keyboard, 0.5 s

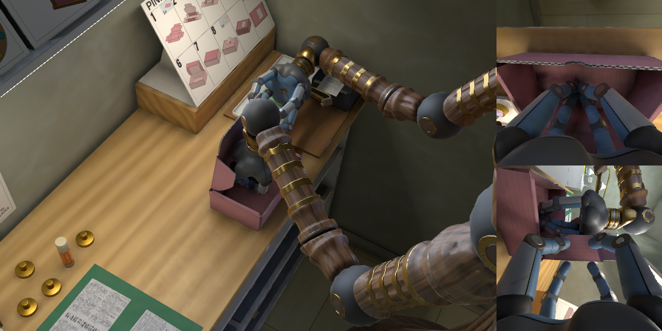R 74 1041 1028, -51 7 -86, -54 -80 26, 57, tips 0 -38 179, 38 -1 179, 0 38 179, -38 0 179. L 63 1160 914, 2 99 15, 26 14 -96, 0, tips 0 8 180, 9 -2 181, 0 -11 179, -9 -1 180. Base. Camera 1983, 3 77 64, 100 -4 0

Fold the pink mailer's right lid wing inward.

R> a16 r1 s16 index -1 2 0
